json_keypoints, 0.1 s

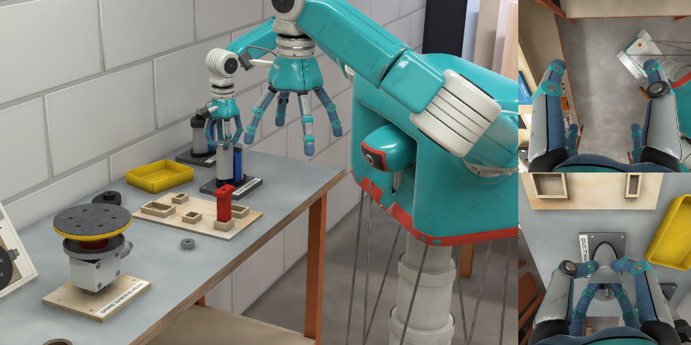R 344 -504 138, 0 0 -100, 2 -100 0, 25, tips 0 -20 123, 22 0 123, 0 18 122, -18 0 122. L 418 276 419, 0 0 -100, 0 -100 0, 126, tips 0 73 123, 73 0 123, 0 -73 123, -73 0 123. Base. Camera 796 1379 801, -26 -90 -36, -96 28 1
{"right": {"points": [344.3, -503.9, 258.2, 343.7, -481.5, 138.2, 344.6, -526.4, 138.2], "thumb": [0.0, -20.4, 123.0], "index": [21.7, 0.0, 122.6], "middle": [0.0, 17.9, 121.7], "ring": [-18.3, 0.0, 121.7]}, "left": {"points": [417.7, 275.7, 538.7, 417.6, 202.6, 418.7, 417.5, 348.7, 418.7], "thumb": [0.0, 72.7, 123.1], "index": [72.8, 0.0, 123.1], "middle": [0.0, -72.8, 123.1], "ring": [-72.8, 0.0, 123.1]}, "base": [0.0, 0.0, 0.000]}

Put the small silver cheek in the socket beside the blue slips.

{"right": {"points": [342.8, -505.4, 257.4, 342.4, -490.5, 137.4, 342.9, -520.5, 137.4], "thumb": [1.0, 8.6, 104.1], "index": [-16.3, -5.0, 93.6], "middle": [4.0, -10.1, 102.7], "ring": [11.7, -5.0, 100.7]}, "left": {"points": [417.5, 275.9, 538.7, 417.4, 202.8, 418.7, 417.4, 348.9, 418.7]}, "base": [-0.1, 0.0, 0.000]}
